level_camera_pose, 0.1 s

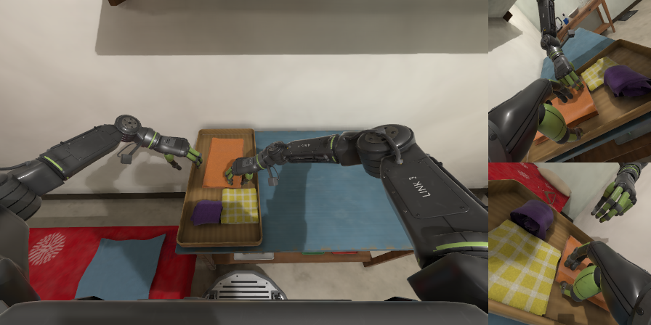R -26 624 392, -22 98 1, -98 -22 4, 29, tips 15 26 124, 23 70 125, 6 71 125, -10 40 65, -21 39 59. L -204 528 402, 22 98 0, -98 22 -3, 60, tips 15 -9 124, 24 -84 125, 6 -84 125, -10 -40 66, -21 -39 60. Base. Head 0 51. Camera 1411, 0 78 62, 100 0 0
R494656348478598501402478504029t500500500i500500500m500500500r500500500l500500500 L449632350522598500402522497060t500500500i500500500m500500500r500500500l500500500 B500500500 E500500

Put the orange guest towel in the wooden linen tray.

R494656348478598500403478504011t501511497i500493499m500493498r500500497l501500497 Lr500500499 E500499
